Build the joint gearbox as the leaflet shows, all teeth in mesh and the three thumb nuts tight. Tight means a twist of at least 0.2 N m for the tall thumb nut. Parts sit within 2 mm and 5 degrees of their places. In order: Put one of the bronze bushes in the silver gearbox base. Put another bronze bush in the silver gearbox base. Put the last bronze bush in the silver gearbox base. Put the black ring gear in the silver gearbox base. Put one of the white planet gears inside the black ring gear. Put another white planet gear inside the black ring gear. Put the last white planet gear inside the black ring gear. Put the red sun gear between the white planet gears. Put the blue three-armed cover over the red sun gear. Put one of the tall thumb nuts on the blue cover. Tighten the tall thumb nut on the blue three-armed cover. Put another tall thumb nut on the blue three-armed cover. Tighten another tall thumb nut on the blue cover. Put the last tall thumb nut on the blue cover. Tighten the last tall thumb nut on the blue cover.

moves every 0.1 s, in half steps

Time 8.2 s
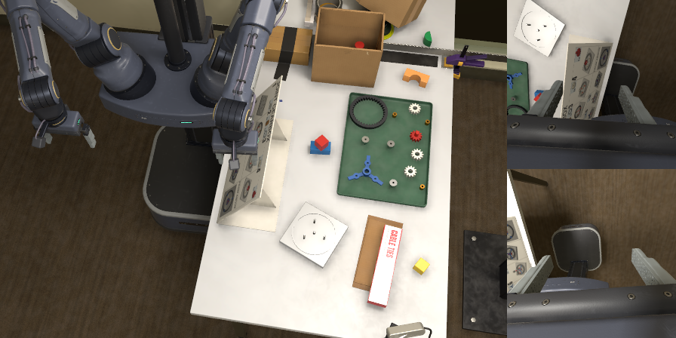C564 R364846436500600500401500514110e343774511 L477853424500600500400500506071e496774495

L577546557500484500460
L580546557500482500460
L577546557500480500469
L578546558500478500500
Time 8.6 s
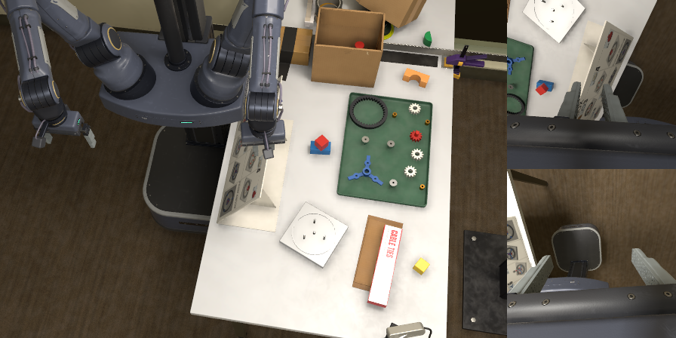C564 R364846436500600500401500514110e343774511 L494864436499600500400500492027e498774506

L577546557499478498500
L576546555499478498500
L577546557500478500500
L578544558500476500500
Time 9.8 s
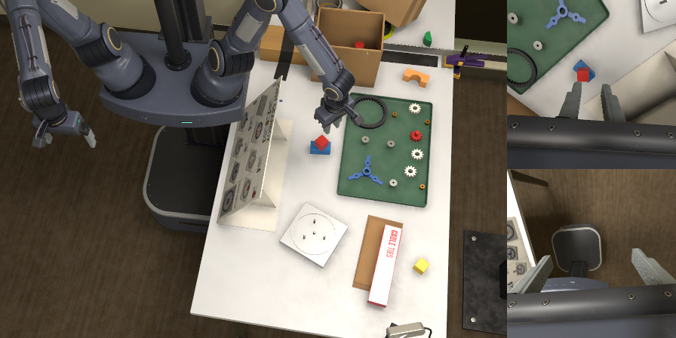C564 R364846436500600500401500514110e343774511 L545895471499600500419500441027e501776499

L577546557499474498500
L578546558499474498500
L578546558500476500500
L580546557500476500500
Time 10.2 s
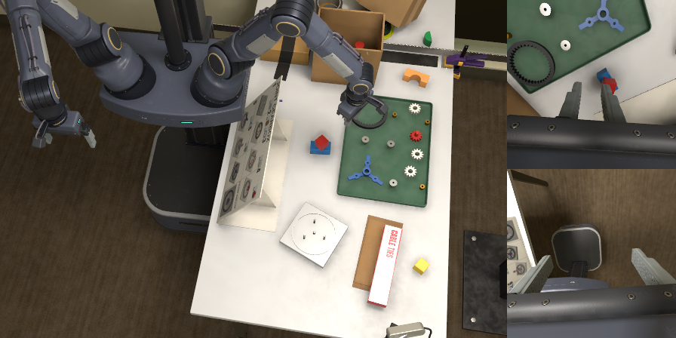C564 R364846436500600500401500514110e343774511 L562905483499600500432499427027e512784487

L579546556499476498500
L577546557501476497500
L577546557501478497500
L577546557500478500500
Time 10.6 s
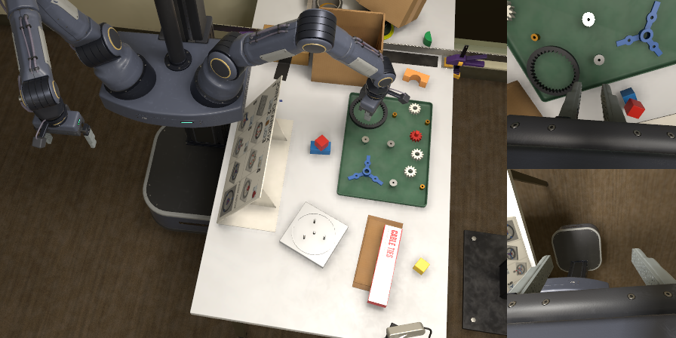C564 R364846436500600500401500514110e343774511 L579915495500600500446500416027e526796484

L577546557500478500500
L574546556499482498500
L573546554499482498500
L571550551499484498500
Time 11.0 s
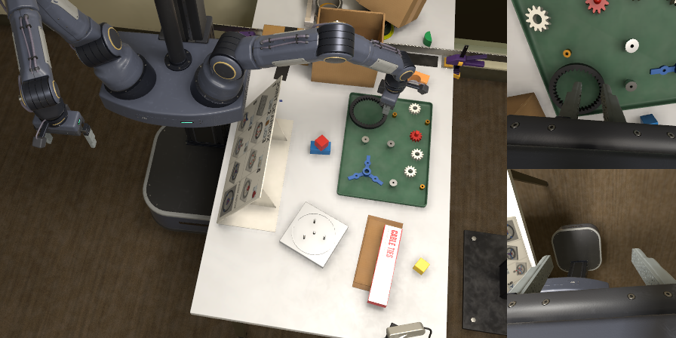C564 R364846436500600500401500514110e343774511 L595926507499600500458499409027e540812487

L563554547501486497500
L546556536501488497500
L530550523499490498500
L515538512
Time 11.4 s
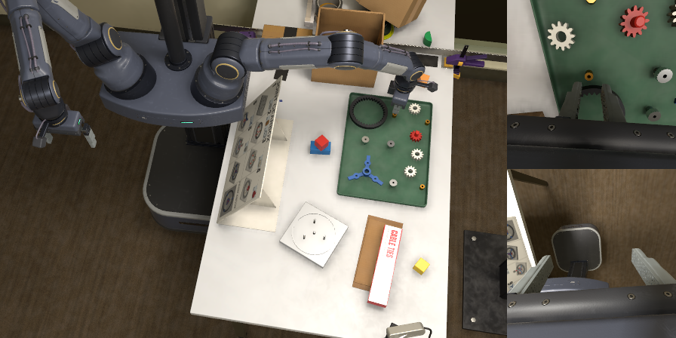C564 R364846436500600500401500514110e343774511 L605938514500600500466499406027e548828492

L505526504500498500500
L501510502
L498502501
hold
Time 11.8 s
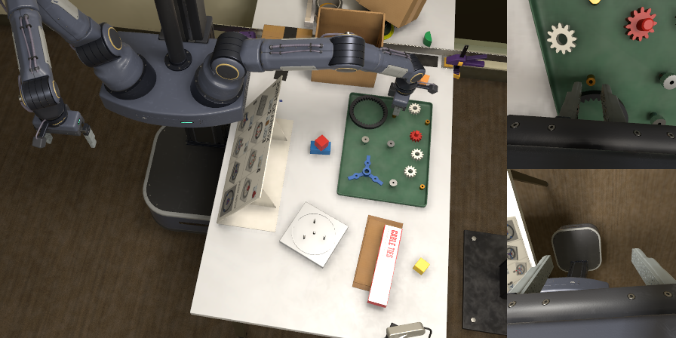C564 R364846436500600500401500514110e343774511 L605940514499600500466500406027e549831493

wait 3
L498496501
hold
hold
L497498502
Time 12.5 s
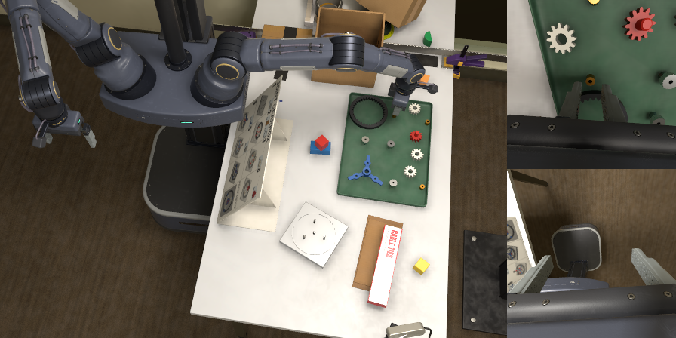C564 R364846436500600500401500514110e343774511 L605940514500600500466500406027e549831492

hold
hold
L499512503
L498526504
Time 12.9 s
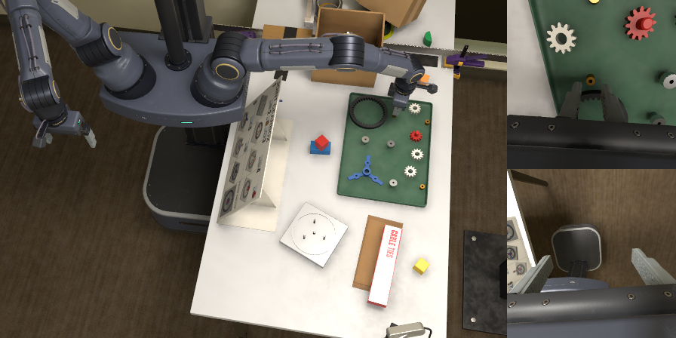C564 R364846436500600500401500514110e343774511 L605941514500600500466500406027e549832493

L496534505501500497500
L497534502501500497500
L497526502
L498518501
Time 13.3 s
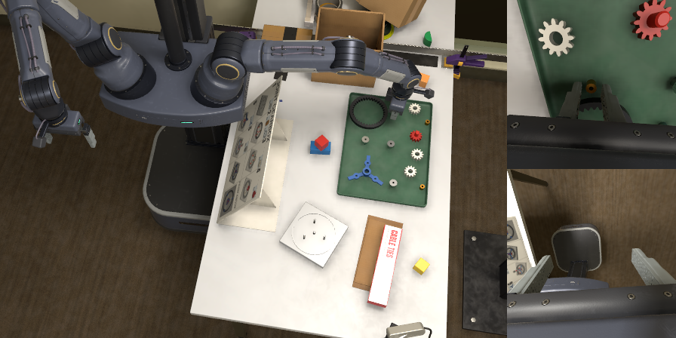C564 R364846436500600500401500514110e343774511 L604948514500600500466500406027e551836493

hold
hold
hold
L499498503500500500473
hold
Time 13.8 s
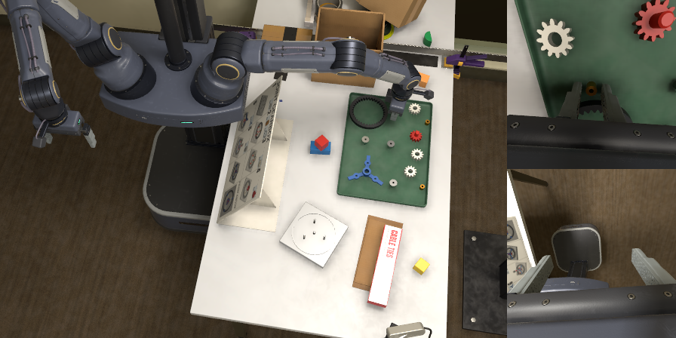C564 R364846436500600500401500514110e343774511 L605949514500600500466500406027e551837493

hold
hold
hold
hold
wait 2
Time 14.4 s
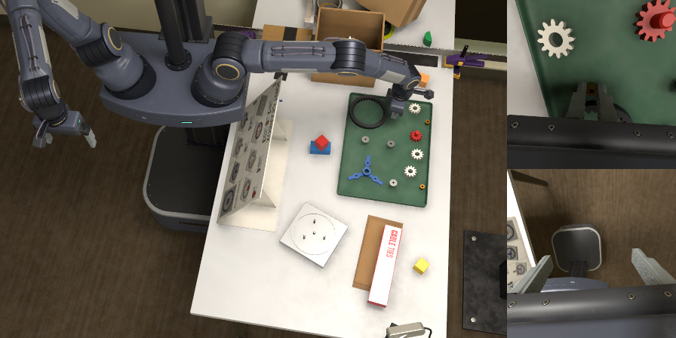C564 R364846436500600500401500514110e343774511 L605949514500600500466500406014e551837493

L498482501
L497464499
L493438493
L485422481
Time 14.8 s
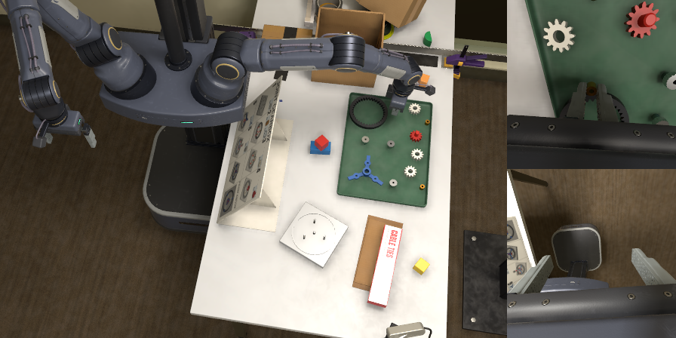C564 R364846436500600500401500514110e343774511 L604940513501600500466500406014e549831492

L474424457
L459442436
L450466418
L445484412
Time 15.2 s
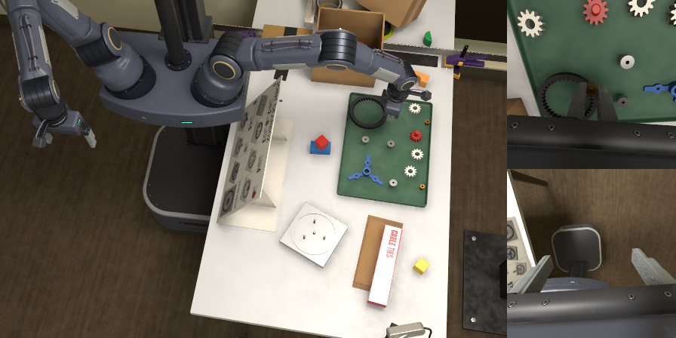C564 R364846436500600500401500514110e343774511 L595930498501600500466500406014e542817484

L445496412e464474447
L444498410e461478446
L443498413e463480453
L442498411e461480454
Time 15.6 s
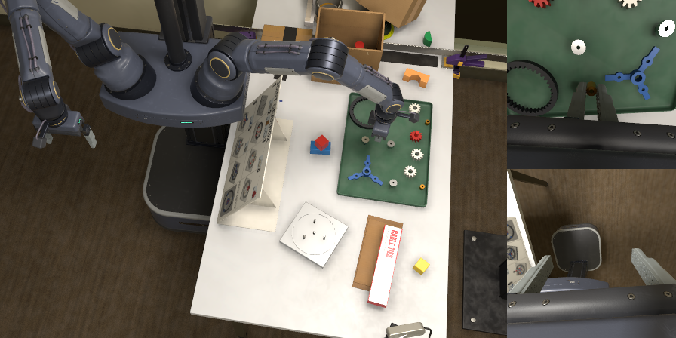C564 R365845436500600500401500514110e343774511 L583930479500600500466500406014e534812474

L442498411e461484454
L445498414e461488456
L444498410498500501500e458490456
L444498410
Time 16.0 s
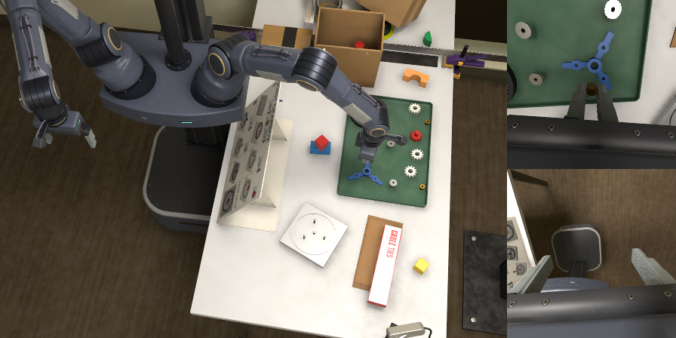C564 R364846436500600500401500514110e343774511 L571930459500600500466500406014e525809464

L442498411
L443498413
L445496412
L444496410
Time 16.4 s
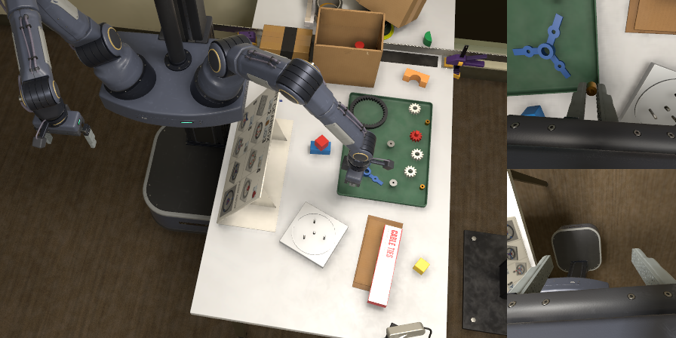C564 R364846436500600500401500514110e343774511 L560929440500600500466500406014e515808455

L445498412
L443498408
L445498412
L445498412
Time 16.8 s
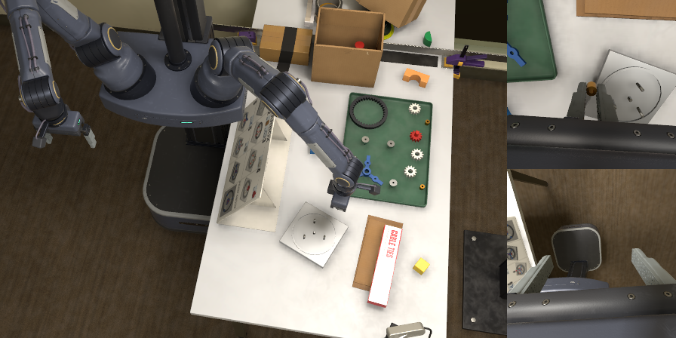C564 R364846436500600500401500514110e343774511 L548929420500600500466500406014e505810446

L446502416
L450508423
L459516436
L470524452
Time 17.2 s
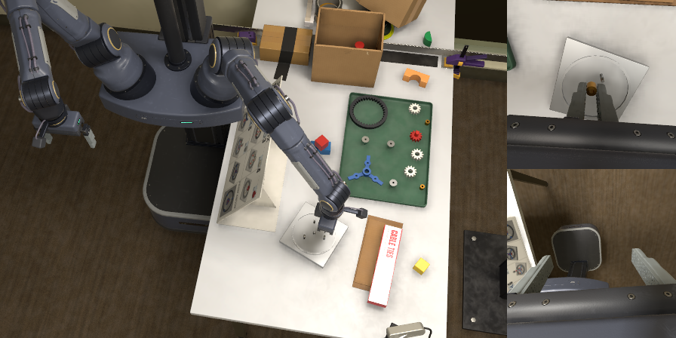C564 R364846436500600500401500514110e343774511 L538932404500600500466500406014e497816439

L482524473
L492520488e491524487
L499510498
L498502501
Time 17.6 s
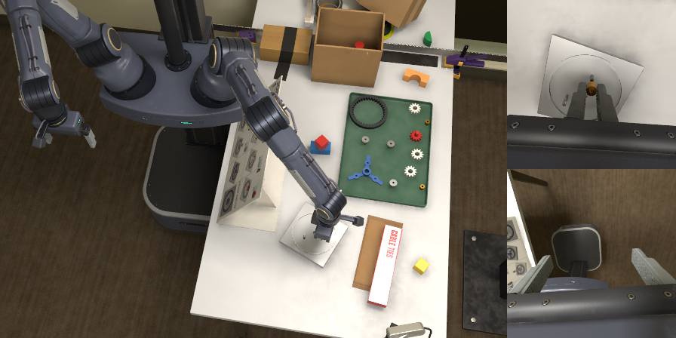C564 R364846436500600500401500514110e343774511 L537936401500600500466500406014e495821436

hold
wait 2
L499502503
L498504501
L500506500
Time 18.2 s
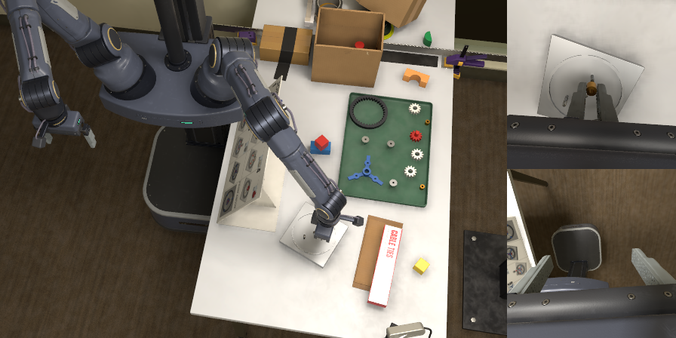C564 R364846436500600500401500514110e343774511 L536937401500600500466500406014e495821436

L500506500
L499506503
L499504503
L499504503
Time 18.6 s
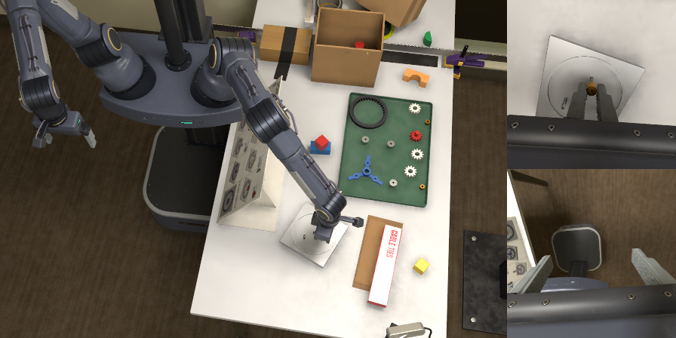C564 R364846436500600500401500514110e343774511 L537938401500600500466500406014e495822436

L498504501
L498506501
L499508503502502499500
L499508503502514499500
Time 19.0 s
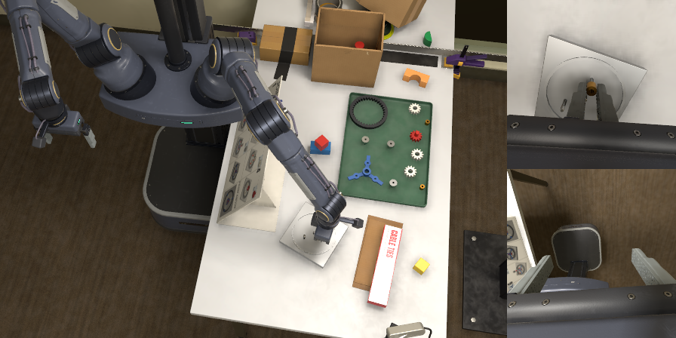C564 R364846436500600500401500514110e343774511 L537940401500600500466500406014e495824435

L499508503500526500500
L498506504500532500500
L497502502500532500500
L498502501500534500500
